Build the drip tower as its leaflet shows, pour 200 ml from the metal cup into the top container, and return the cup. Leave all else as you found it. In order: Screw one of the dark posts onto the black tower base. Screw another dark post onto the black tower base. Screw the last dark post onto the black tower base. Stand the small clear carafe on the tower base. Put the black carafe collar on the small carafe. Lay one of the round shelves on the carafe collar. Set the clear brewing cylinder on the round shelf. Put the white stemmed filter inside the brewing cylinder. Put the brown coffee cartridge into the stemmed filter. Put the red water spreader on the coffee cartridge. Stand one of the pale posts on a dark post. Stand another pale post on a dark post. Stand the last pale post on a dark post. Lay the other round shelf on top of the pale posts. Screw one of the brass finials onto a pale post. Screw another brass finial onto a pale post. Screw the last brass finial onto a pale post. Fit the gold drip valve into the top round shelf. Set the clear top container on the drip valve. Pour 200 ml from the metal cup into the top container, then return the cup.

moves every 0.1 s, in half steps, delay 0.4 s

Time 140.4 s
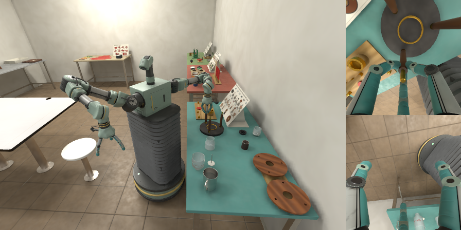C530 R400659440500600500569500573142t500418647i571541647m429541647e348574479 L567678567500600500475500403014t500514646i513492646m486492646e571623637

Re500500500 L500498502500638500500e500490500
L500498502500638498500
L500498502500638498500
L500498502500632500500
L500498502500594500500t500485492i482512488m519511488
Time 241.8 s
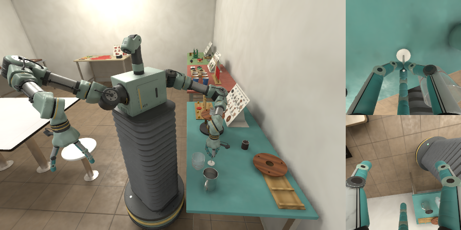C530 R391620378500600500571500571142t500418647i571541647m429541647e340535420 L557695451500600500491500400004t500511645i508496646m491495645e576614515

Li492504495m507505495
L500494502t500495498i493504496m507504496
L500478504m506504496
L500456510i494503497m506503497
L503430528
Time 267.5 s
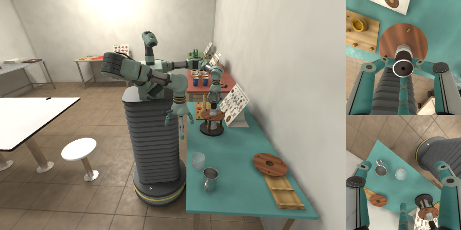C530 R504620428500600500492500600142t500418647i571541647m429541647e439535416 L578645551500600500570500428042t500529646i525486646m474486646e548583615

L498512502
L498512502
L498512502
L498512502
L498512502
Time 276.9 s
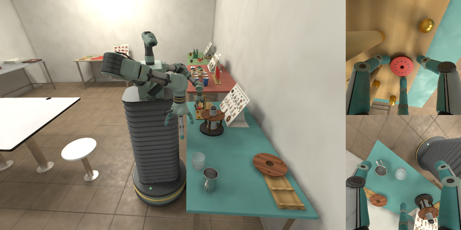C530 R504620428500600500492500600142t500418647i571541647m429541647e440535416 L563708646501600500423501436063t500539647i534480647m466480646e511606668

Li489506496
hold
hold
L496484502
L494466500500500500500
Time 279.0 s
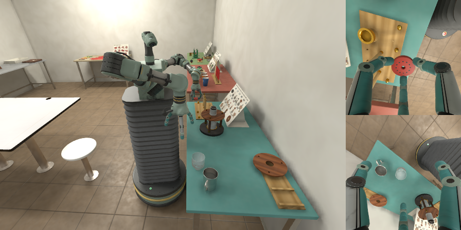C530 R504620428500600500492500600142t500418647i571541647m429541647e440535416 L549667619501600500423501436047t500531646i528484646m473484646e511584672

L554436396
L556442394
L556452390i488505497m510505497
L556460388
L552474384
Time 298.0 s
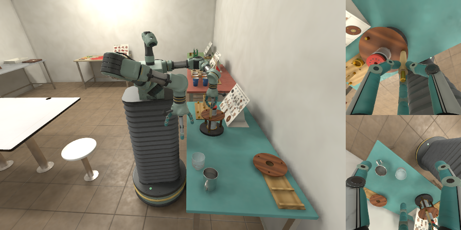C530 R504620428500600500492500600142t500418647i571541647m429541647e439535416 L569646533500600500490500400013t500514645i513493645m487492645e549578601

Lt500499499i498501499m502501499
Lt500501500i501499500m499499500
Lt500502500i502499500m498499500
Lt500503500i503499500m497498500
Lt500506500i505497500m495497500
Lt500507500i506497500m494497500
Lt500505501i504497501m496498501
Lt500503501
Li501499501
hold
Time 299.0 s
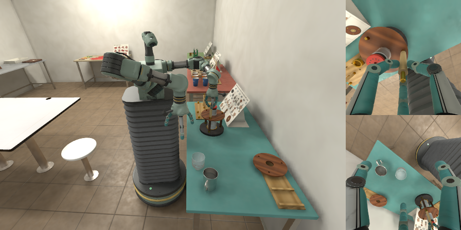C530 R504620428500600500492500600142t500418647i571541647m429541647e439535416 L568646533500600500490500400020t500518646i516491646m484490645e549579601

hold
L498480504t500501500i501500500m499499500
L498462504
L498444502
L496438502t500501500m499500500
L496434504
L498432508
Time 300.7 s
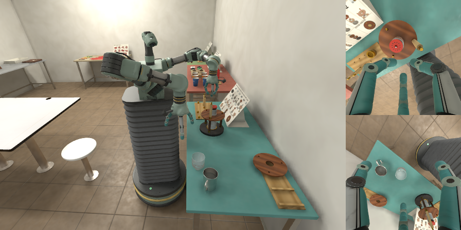C530 R504620428500600500492500600142t500418647i571541647m429541647e439535416 L570626551500600500490500400035t500526647i522488647m478487646e545564617

L508558626
L508560624
L506560624
L506558624
L506558624
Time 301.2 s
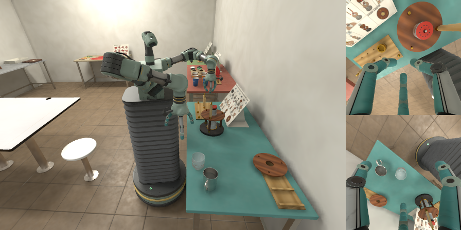C530 R504620428500600500492500600142t500418647i571541647m429541647e439535416 L573632578500600500490500400035t500526647i522488647m478487646e538568639

L506556626
L504556626
L506556626
L506558624
L506558622
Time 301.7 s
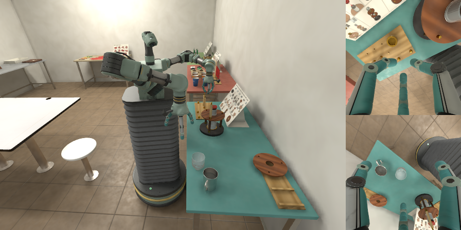C530 R504620428500600500492500600142t500418647i571541647m429541647e439535416 L575645604500600500490500400035t500526647i522488647m478487646e528576655

L506558618
L504558610
L503552588
L500542564
L499524534
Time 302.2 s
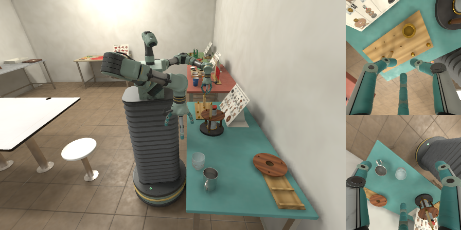C530 R504620428500600500492500600142t500418647i571541647m429541647e439535416 L577658630500600500490500400035t500526647i522488647m478487646e518582666

L498510514
hold
hold
hold
hold
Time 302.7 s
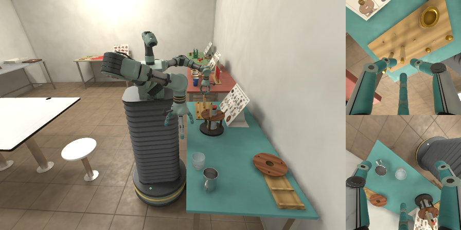C530 R504620428500600500492500600142t500418647i571541647m429541647e439535416 L577668647500600500490500400035t500526647i522488647m478487646e514588669

hold
L500498498
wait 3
L496512500
L496526500
L496544500
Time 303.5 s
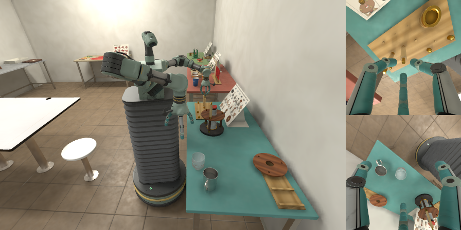C530 R504620428500600500492500600142t500418647i571541647m429541647e439535416 L578669647500600500490500400035t500526647i522488647m478487646e514588669

L498548500
L498550500
L498544500
L498538500
L498528500
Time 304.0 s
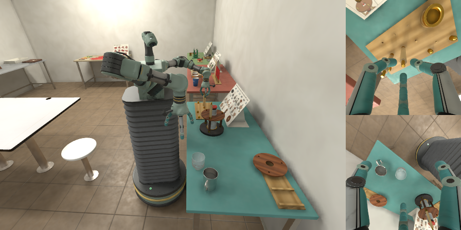C530 R504620428500600500492500600142t500418647i571541647m429541647e439535416 L577673647500600500490500400035t500526647i522488647m478487646e514590669

L498518500
hold
hold
hold
Lt500496500i496502500m503502500
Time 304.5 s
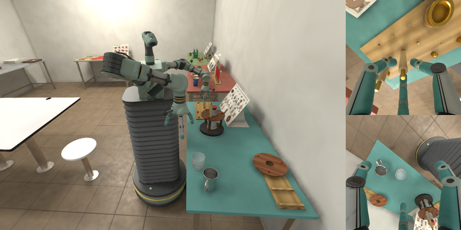C530 R504620428500600500492500600142t500418647i571541647m429541647e439535416 L577682647500600500490500400035t500526647i522488647m478487646e516595667

Lt500488500i490506500m510506500
Lt500490500i492504500m508505500
Lt500493497i491505496m509505496
Lt500497500i497502500m503501500
Lt500493497i491505496m508504496
Lt500486494i483509491m516509491
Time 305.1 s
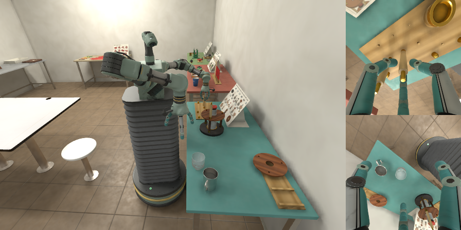C530 R504620428500600500492500600142t500418647i571541647m429541647e439535416 L577683647500600500490500400032t500524647i521488647m479488647e516596667

Lt500478488i473515481m526515482
Lt500480489i475514482m525515483
Lt500482490i477514484m523514485
Lt500483491i478513485m521513486
Lt500484491i479512486m520513487
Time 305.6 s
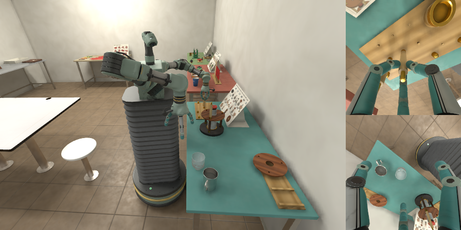C530 R504620428500600500492500600142t500418647i571541647m429541647e439535416 L577683647500600500490500400016t500515647i514492647m486492646e516596667

Li480512487
Lt500485492m519512488
hold
L498488500
L498472500
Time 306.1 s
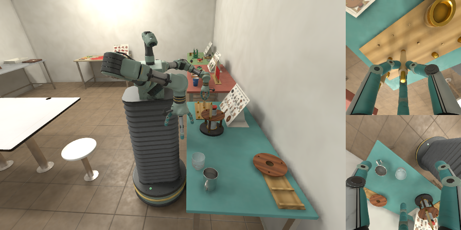C530 R504620428500600500492500600142t500418647i571541647m429541647e439535416 L577683647500600500490500400014t500514646i513492646m486492646e516596667

L498456498
L500448492
L503444476i481511487
L508440452
L515436425
L521432405
L522430393
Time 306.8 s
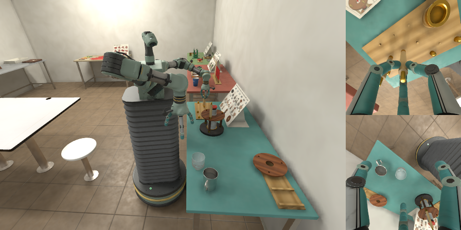C530 R504620428500600500492500600142t500418647i571541647m429541647e439535416 L578678647500600500490500400014t500514646i513493646m486492646e515593668

L522430387
L522432387
L520434387
L522434387
L520434387
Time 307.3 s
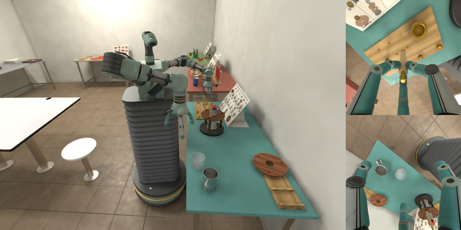C530 R504620428500600500492500600142t500418647i571541647m429541647e439535416 L581665632500600500490500400014t500514646i513492646m486492646e521587663

L522434387
L520434387
L520432387
L520432387
L518434387
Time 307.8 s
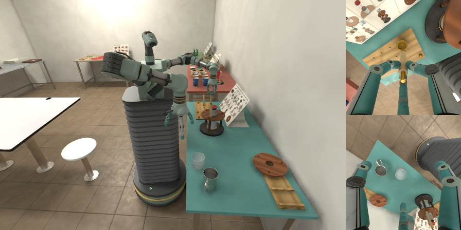C530 R504620428500600500492500600142t500418647i571541647m429541647e439535416 L586652608500600500490500400014t500514646i513492646m486492646e532579651

L518436387
L516446385
L516462383
L516486385
L516514389
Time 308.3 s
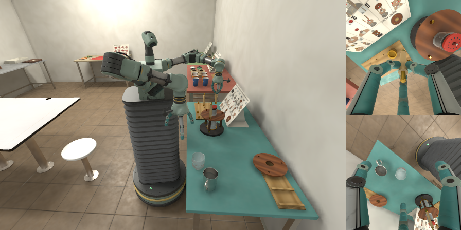C530 R504620428500600500492500600142t500418647i571541647m429541647e439535416 L591638584500600500490500400014t500514646i513492646m486492646e541572633

L515534407
L510542436
L505534466
L500520488
hold
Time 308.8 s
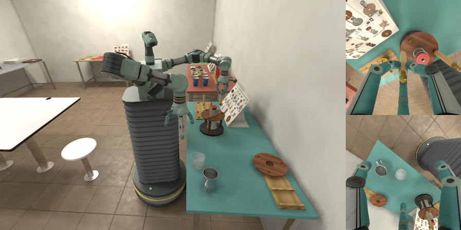C530 R504620428500600500492500600142t500418647i571541647m429541647e439535416 L595632560500600500490500400014t500514646i513492646m486492646e547569611

hold
L496498502
Li481512488m519513488
hold
hold
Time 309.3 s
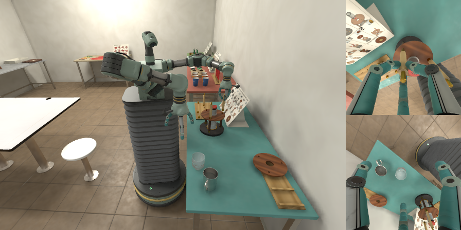C530 R504620428500600500492500600142t500418647i571541647m429541647e439535416 L597639551500600500490500400014t500514646i513492646m486492646e549573602

L496496504
L496496506
hold
hold
hold
L496498502
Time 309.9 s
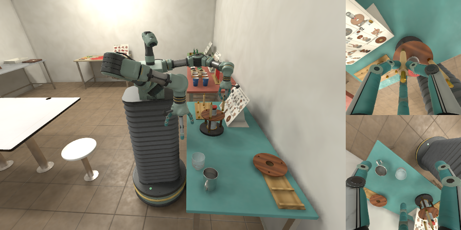C530 R504620428500600500492500600142t500418647i571541647m429541647e439535416 L597639551500600500490500400014t500514646i513493646m486492646e549573603

L496502502
L496508502
L498510502
L498512502
L498510500
L498508500
L498506502
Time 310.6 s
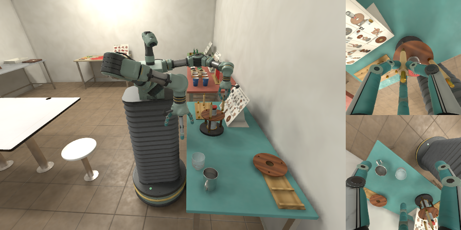C530 R504620428500600500492500600142t500418647i571541647m429541647e439535416 L597639551500600500490500400014t500514646i513493646m486492646e549574603

L498508502
L496510502
L496510502
L496512502
L496512502
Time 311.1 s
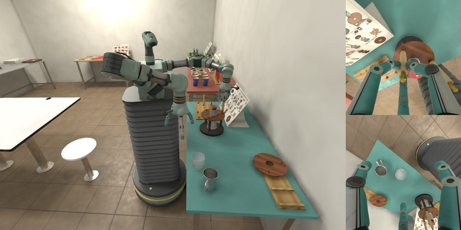C530 R504620428500600500492500600142t500418647i571541647m429541647e439535416 L597642551500600500490500400014t500514646i513493646m486492646e549575603

L496510502
L498508502
L498506502
L498506502
hold
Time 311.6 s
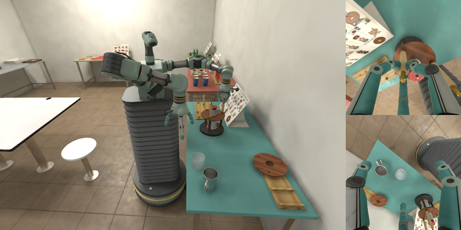C530 R504620428500600500492500600142t500418647i571541647m429541647e439535416 L597645551500600500490500400014t500514646i513493646m486492646e549577603

L498498502
hold
hold
hold
L496498502
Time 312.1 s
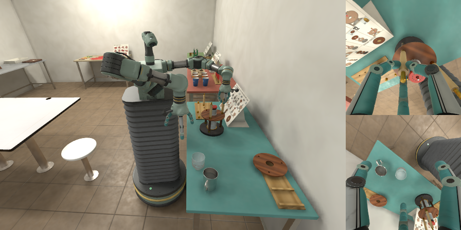C530 R504620428500600500492500600142t500418647i571541647m429541647e439535416 L597646551500600500490500400014t500514646i513493646m486492646e549578603

hold
Li482511489m517513489
Lt500493496i491505495m509507495
Lt500501500i500500501m500500501
Lt500502500i501499500m499499500
Lt500502500i502499500m498498500
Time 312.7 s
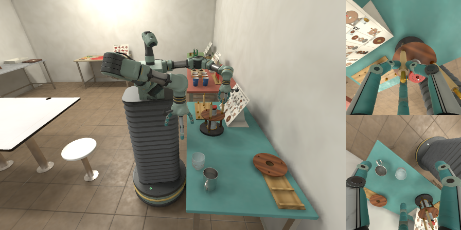C530 R504620428500600500492500600142t500418647i571541647m429541647e439535416 L597646551500600500490500400014t500514646i513493646m486492646e549578603

Lt500503500i503498499m497498499
Lt500507500i507496500m494496500
Lt500507500m494497500
Lm496498500
Li502499500m499499500
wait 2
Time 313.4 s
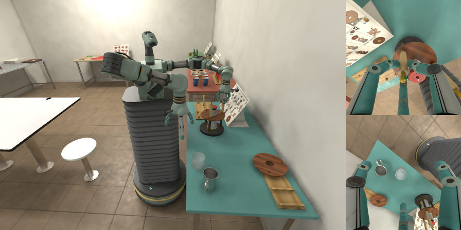C530 R504620428500600500492500600142t500418647i571541647m429541647e439535416 L597646551500600500490500400023t500519646i517490646m483490646e549578603

L498480502t500501500i501499500m499500500
L498462502
L496446502
L496440502
L496436504
L496434510
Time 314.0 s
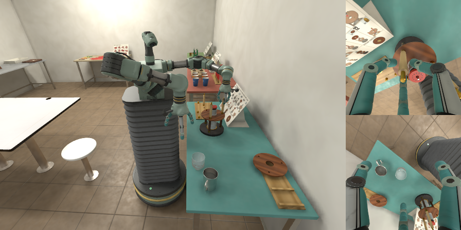C530 R504620428500600500492500600142t500418647i571541647m429541647e439535416 L597645551500600500490500400034t500525646i522488647m479488646e549578603

L493436530
L488442556
L485454589
L480468613
L479484631
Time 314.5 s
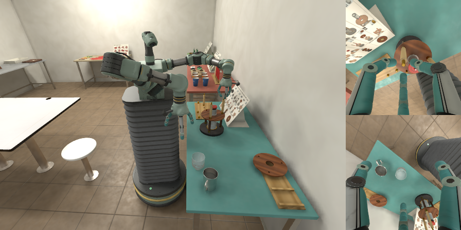C530 R504620428500600500492500600142t500418647i571541647m429541647e439535416 L597633552500600500490500400035t500525646i522487647m478488646e548570603

L479498635
L479516633
L479532629
L478546625
L478554625
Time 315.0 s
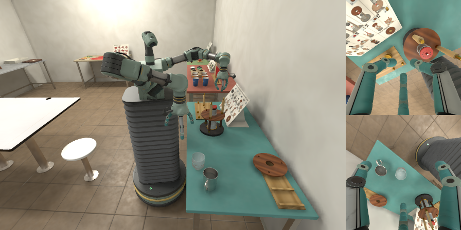C530 R504620428500600500492500600142t500418647i571541647m429541647e439535416 L594625572500600500490500400035t500525646i522487647m478488646e544563619

L478558623
L478560623
L476558623
L476556623
L476556623
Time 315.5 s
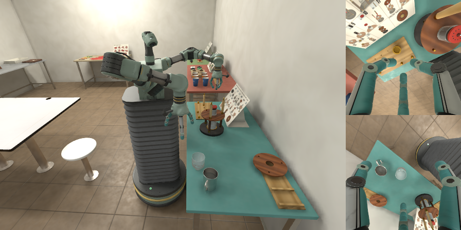C530 R504620428500600500492500600142t500418647i571541647m429541647e439535416 L590634598500600500490500400035t500525646i522487647m478488646e536567641

L476556623
L478556623
L476558623
L478558621
L476558621
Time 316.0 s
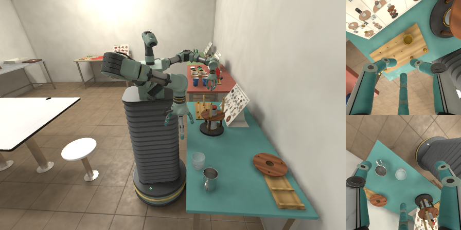C530 R504620428500600500492500600142t500418647i571541647m429541647e439535416 L586646624500600500490500400035t500525646i522487647m478488646e526574657

L478558617
L478558609
L483550585
L488540560
L493524532
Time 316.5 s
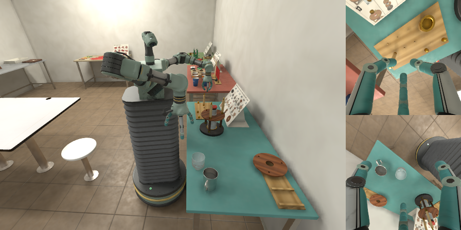C530 R504620428500600500492500600142t500418647i571541647m429541647e439535416 L581659649500600500490500400035t500525646i522487647m478488646e516581667

hold
L496502502
hold
hold
hold
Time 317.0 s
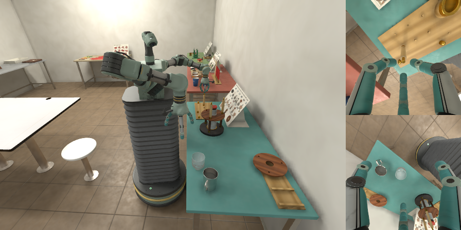C530 R504620428500600500492500600142t500418647i571541647m429541647e439535416 L578668664500600500490500400035t500525646i522487647m478488646e512587671

hold
L500496496
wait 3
L498498500
hold
hold
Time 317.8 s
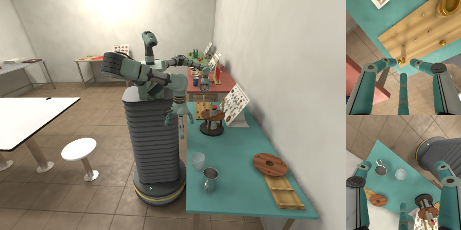C530 R504620428500600500492500600142t500418647i571541647m429541647e439535416 L578668664500600500490500400035t500525646i522487647m478488646e512587671

L498512500
L498528500
L498544500
L498550500
L498550500
L498546500
L498536500
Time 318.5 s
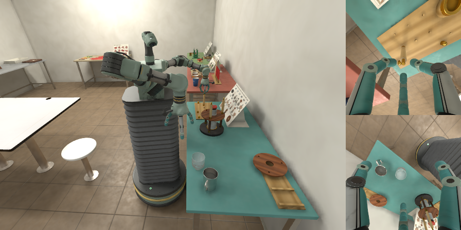C530 R504620428500600500492500600142t500418647i571541647m429541647e439535416 L579671664500600500490500400035t500525646i522487647m478488646e512588670

L498528498
L498516500
hold
L498500500
hold
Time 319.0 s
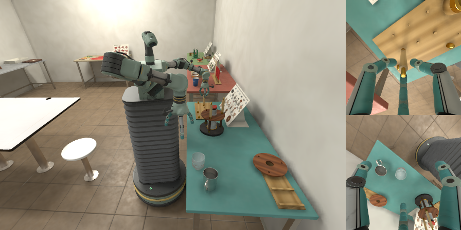C530 R504620428500600500492500600142t500418647i571541647m429541647e439535416 L579681664500600500490500400035t500525646i522487647m478488646e514594669

Lt500492500i493504500m506504500
Lt500489500i490506500m510505500
Lt500489500m510505500
Lt500495498i492505496m508504497
Lt500487493i482510489m517510490
Lt500480488i474515481m526515481
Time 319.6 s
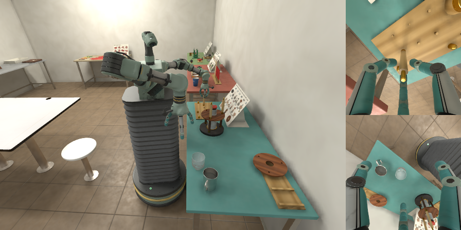C530 R504620428500600500492500600142t500418647i571541647m429541647e439535416 L579683663500600500490500400029t500522646i520488647m480489646e514595668

Lt500479488
Lt500479488i474515481m526515481
hold
Li473515480m526516480
Lt500479487
hold
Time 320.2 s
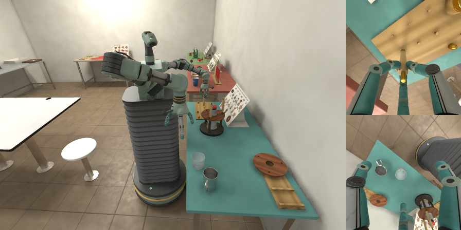C530 R504620428500600500492500600142t500418647i571541647m429541647e439535416 L579683663500600500490500400014t500515645i513493645m487492645e514595668

L498494500
L498480500
L498462498
L498446492
L495438480
L494432450
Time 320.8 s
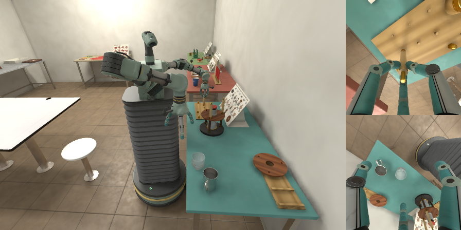C530 R504620428500600500492500600142t500418647i571541647m429541647e439535416 L579683663500600500490500400013t500514645i513492645m487493645e514595668

L491428422
L490424398t500479488i474516481
L488422386
L488422382
L486422380
